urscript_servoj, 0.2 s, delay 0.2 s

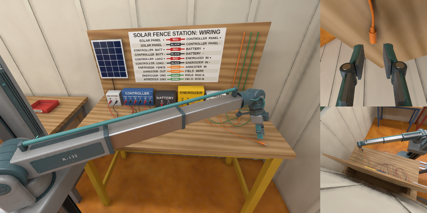R joints -27 91 279 279 -19 -80 60, 1032 411 63, 32 -20 -93, 53 85 0, 28. Torso joints 630. Base. Camera 596 -264 673, -13 83 -54, 99 12 -5
servoj([-0.4647, 1.5849, 0.279, 0.279, -0.3292, -1.3890, 1.0525])
rq_move(182)
set_torso([0.630])
set_base([0.000, 0.000, 0.0000])

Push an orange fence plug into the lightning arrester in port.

servoj([-0.4529, 1.5496, 0.282, 0.282, -0.3293, -1.3513, 1.0520])
